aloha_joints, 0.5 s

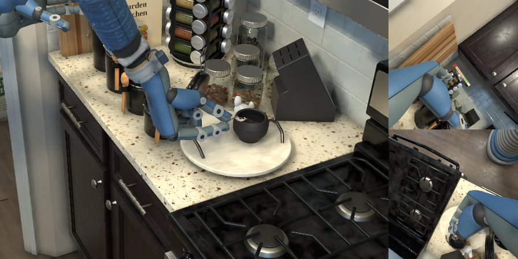R joints 119 8 32 92 78 45 94, 860 -209 1070, 94 -19 -30, -32 -13 -94, 0, tips 27 65 198, 31 87 200, 11 72 101, -19 69 90. L joints 118 46 14 126 -37 82 52, 702 307 1175, 73 -68 -1, -68 -73 -9, 154, tips 26 17 196, 37 -167 199, 7 -168 200, -22 -169 194. Torso joints 381. Camera 128 -1282 1891, 44 71 -55, 87 -50 5
[2.052, 0.801, 0.239, 2.206, -0.652, 1.438, 0.907, 1.00, 0.026, 0.017, 0.196, 0.037, -0.167, 0.199, 0.007, -0.168, 0.200, -0.022, -0.169, 0.194, 2.083, 0.137, 0.563, 1.598, 1.365, 0.787, 1.637, 0.00, 0.027, 0.065, 0.198, 0.031, 0.087, 0.200, 0.011, 0.072, 0.101, -0.019, 0.069, 0.090, 0.381]

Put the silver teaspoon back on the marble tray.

[2.051, 0.801, 0.240, 2.205, -0.650, 1.437, 0.907, 1.00, 0.026, 0.017, 0.196, 0.037, -0.167, 0.199, 0.007, -0.168, 0.200, -0.022, -0.169, 0.194, 1.985, 0.387, 0.685, 1.737, 1.079, 0.592, 2.303, 0.00, 0.030, 0.080, 0.192, 0.033, 0.072, 0.194, 0.011, 0.072, 0.101, -0.019, 0.069, 0.090, 0.381]
